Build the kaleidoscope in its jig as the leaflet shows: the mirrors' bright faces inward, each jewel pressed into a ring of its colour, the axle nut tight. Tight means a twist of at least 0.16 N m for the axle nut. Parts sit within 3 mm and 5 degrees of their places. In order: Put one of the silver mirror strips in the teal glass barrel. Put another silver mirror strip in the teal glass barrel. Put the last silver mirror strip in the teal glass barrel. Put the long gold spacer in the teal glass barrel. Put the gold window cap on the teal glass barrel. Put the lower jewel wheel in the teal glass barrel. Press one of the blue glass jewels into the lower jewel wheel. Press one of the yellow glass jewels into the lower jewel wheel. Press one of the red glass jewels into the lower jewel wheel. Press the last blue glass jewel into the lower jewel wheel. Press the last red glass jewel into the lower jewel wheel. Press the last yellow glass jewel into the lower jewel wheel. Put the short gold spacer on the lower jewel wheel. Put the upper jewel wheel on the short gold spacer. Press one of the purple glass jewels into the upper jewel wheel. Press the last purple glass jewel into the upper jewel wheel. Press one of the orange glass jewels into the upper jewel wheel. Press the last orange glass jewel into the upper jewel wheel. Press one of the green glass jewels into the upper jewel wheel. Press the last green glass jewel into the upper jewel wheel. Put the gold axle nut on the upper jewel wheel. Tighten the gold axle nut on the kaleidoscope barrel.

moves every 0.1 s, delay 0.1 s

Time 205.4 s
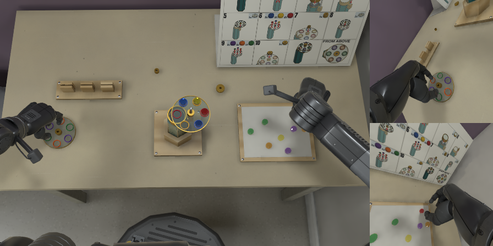C573 R582750343501600500547500588014t515527624i516567625m507543574r490540566l479539559e614685256 L408761325499600499444499417018t515476624i515430625m507457574r490459566l478461559e357704240

R510529500500501500500
R504525499
R501518500
R500511500
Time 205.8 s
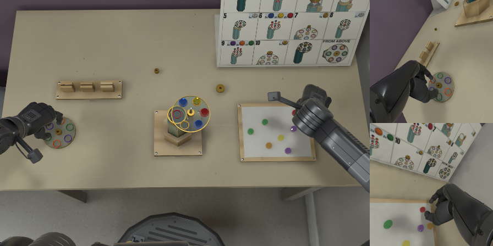C573 R586761343501600500548500588014t515527624i516567625m507543574r490540566l479539559e615691255 L408761326499600499444499417018t515476624i515430625m507457574r490459566l478461559e357704240

hold
hold
R500499499
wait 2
R501500499
R501502499
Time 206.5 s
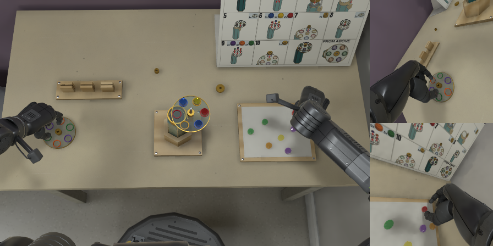C573 R586763343501600500548500588014t515527624i516567625m507543574r490540566l479539559e614692256 L408761326499600499444499417018t514476624i515430625m507457574r490459566l478461559e357704240

R500504499
R500505499
R500505499
R500505499
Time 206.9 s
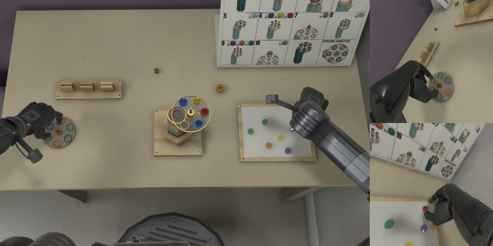C573 R586765343501600500548500588014t515527624i516567625m507543574r490540566l479539559e614693256 L408761326499600499444499417018t514476624i515430625m507457574r490459566l478461559e357704240

R501505499
R501504499
R501503499
hold
